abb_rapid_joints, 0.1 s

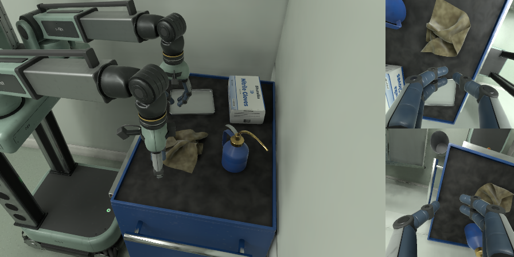R joints 17 104 223 0 -105 -125, 646 -348 156, 0 0 -100, -31 95 0, 38, tips 0 -28 145, 12 27 146, -12 27 146. L joints -23 103 218 0 -103 35, 624 -72 141, 0 0 -100, -98 -21 0, 8, tips 0 14 144, 12 -11 146, -12 -11 146. Torso joints 692. Camera 821 -793 733, -14 71 -69, 98 19 0
T_ROB_R: MoveAbsJ [16.5,104.3,222.8,-0.1,-104.6,-124.7], vmax, fine, tool0;
T_ROB_R: g_MoveTo 37.6;
T_ROB_R: Set_thumb [0.0,-27.7,145.2];
T_ROB_R: Set_index [11.5,27.0,146.2];
T_ROB_R: Set_middle [-11.5,27.0,146.2];
T_ROB_L: MoveAbsJ [-22.8,103.0,217.7,-0.1,-102.8,34.8], vmax, fine, tool0;
T_ROB_L: g_MoveTo 8.2;
T_ROB_L: Set_thumb [0.0,14.0,143.8];
T_ROB_L: Set_index [11.5,-11.3,145.6];
T_ROB_L: Set_middle [-11.5,-11.3,145.6];
Set_torso [691.7];

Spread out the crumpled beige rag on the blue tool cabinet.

T_ROB_R: MoveAbsJ [15.4,102.3,236.0,0.4,-102.7,-126.9], vmax, fine, tool0;
T_ROB_R: g_MoveTo 38.2;
T_ROB_R: Set_thumb [0.0,-28.0,145.2];
T_ROB_R: Set_index [11.5,27.4,146.2];
T_ROB_R: Set_middle [-11.5,27.4,146.2];
T_ROB_L: MoveAbsJ [-25.7,99.9,233.0,-0.1,-98.6,26.2], vmax, fine, tool0;
T_ROB_L: g_MoveTo 13.4;
T_ROB_L: Set_thumb [0.0,15.7,145.0];
T_ROB_L: Set_index [11.5,-14.9,146.5];
T_ROB_L: Set_middle [-11.5,-14.9,146.5];
